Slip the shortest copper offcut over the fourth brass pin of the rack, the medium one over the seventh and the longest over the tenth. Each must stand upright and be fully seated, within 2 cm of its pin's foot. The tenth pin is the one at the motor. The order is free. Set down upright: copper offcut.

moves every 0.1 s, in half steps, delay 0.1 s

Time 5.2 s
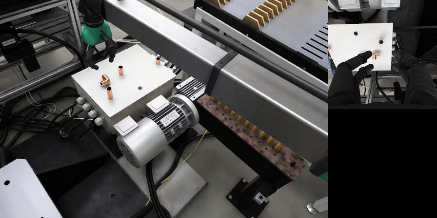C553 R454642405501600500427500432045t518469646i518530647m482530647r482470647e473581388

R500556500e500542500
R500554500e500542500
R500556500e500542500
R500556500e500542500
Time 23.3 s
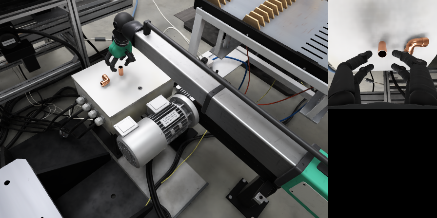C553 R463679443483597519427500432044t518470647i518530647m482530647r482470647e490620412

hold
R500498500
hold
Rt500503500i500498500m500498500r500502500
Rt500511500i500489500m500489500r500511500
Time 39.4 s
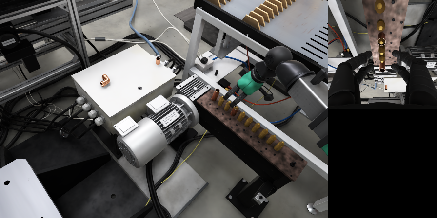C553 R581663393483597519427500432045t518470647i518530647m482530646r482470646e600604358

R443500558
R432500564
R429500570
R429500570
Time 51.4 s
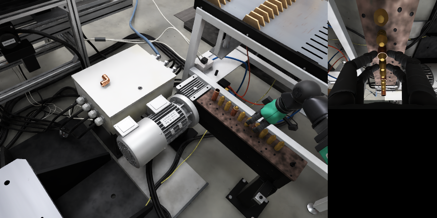C553 R603675370483597519427500432020t518482647i518518647m482516647r482485647e620616334

Rm500499500
Rt500499500i500501500m500499500
Ri500502500m500501500r500499500
Rt500497500i500503500m500503500r500497500
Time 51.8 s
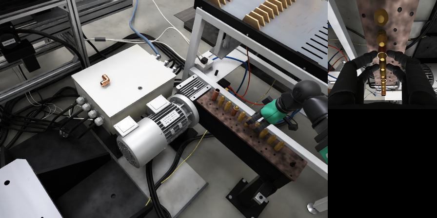C553 R603675370483597519427500432020t518482647i518518647m482516647r482485647e620616334

Rt500496500i500504500m500504500r500496500
Rt500494500i500506500m500508500r500491500
Rt500487500i500513500m500515500r500485500
Rr500486500
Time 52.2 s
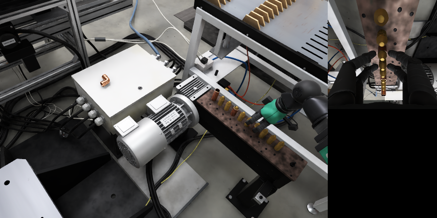C553 R603675370483597519427500432030t518477647i518523647m482522647r482479647e620616334

hold
Rm500503499
hold
hold
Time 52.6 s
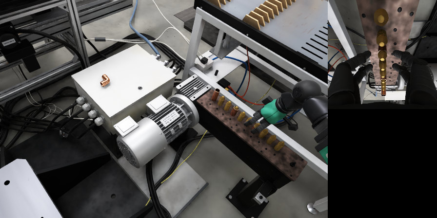C553 R603675370483597519427500432050t518467647i518533647m482532647r482467647e620616334

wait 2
R500498500
R500490500e500490500
R500476500e500476500
R500460500e502464498
R500448500e502458496
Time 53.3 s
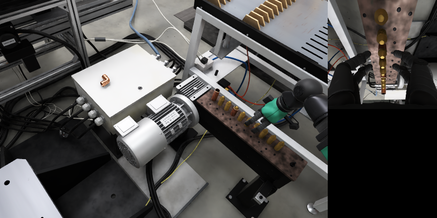C553 R603671370483597519427500432050t518467647i518533647m482532647r482467647e620611334

R500444500e505456495
R500444500e502458496
R500446500e502458498
R500446500e502458498
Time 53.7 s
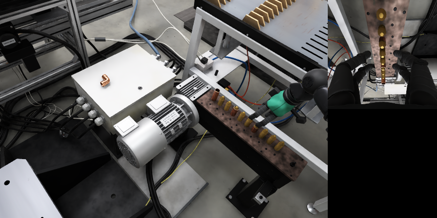C553 R603661370482596520427500432050t518467647i518533647m482533647r482467647e621601333

R500444500e502458498
R500446500e502458498
R500446500e500458500
R500452500e500458502
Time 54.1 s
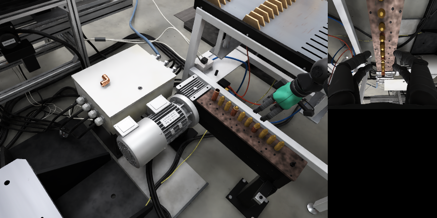C553 R603651370482596520427500432050t518467647i518533647m482533647r482467647e621591333

R500464500e498462504
R500482500
hold
hold
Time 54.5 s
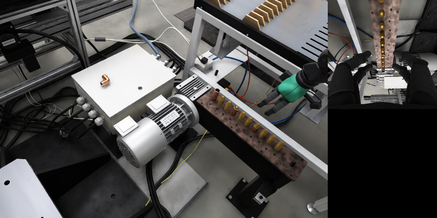C553 R603645370483597519427500432050t518467647i518533647m482533647r482467647e620586334

hold
hold
hold
hold
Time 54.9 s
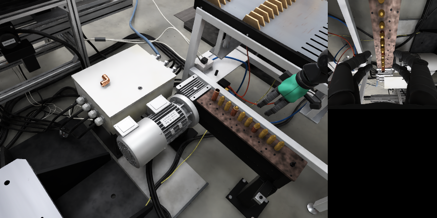C553 R603645370483597519427500432050t518467647i518533647m482533647r482467647e620586334

hold
hold
hold
hold
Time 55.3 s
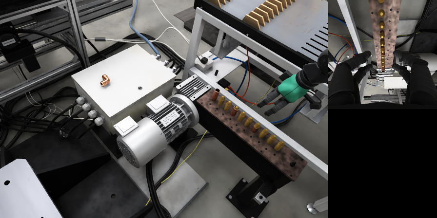C553 R603645370483597519427500432050t518467647i518533647m482533647r482467647e620586334

done
